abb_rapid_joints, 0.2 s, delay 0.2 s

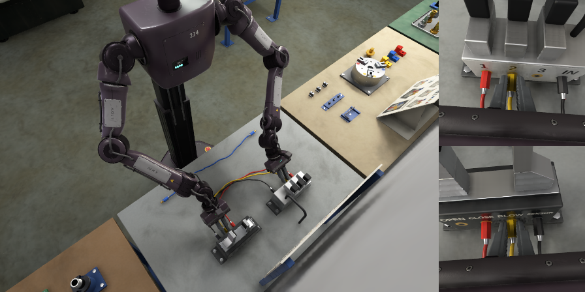R joints 36 34 -71 72 -8 -35 -104, 611 -176 55, 66 5 -75, 8 -100 0, 13. L joints 34 36 -74 78 -1 -43 -100, 586 182 56, 67 5 -74, 6 -100 -1, 13. Torso joints 940. Base. Camera 840 -374 1209, -42 31 -85, 58 81 0
T_ROB_R: MoveAbsJ [36.5,34.2,-71.4,72.0,-8.3,-35.0,-103.7], vmax, fine, tool0;
T_ROB_R: g_MoveTo 12.6;
T_ROB_L: MoveAbsJ [34.0,36.2,-73.9,77.8,-1.1,-43.3,-99.9], vmax, fine, tool0;
T_ROB_L: g_MoveTo 12.6;
Set_torso [939.9];
Set_base [0.0,0.0,0.0];

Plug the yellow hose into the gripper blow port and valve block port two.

T_ROB_R: MoveAbsJ [36.3,34.5,-71.7,72.3,-7.3,-34.9,-103.9], vmax, fine, tool0;
T_ROB_R: g_MoveTo 0.0;
T_ROB_L: MoveAbsJ [34.0,36.3,-74.3,77.8,0.1,-43.0,-100.2], vmax, fine, tool0;
T_ROB_L: g_MoveTo 0.0;
Set_base [0.5,0.0,0.0];
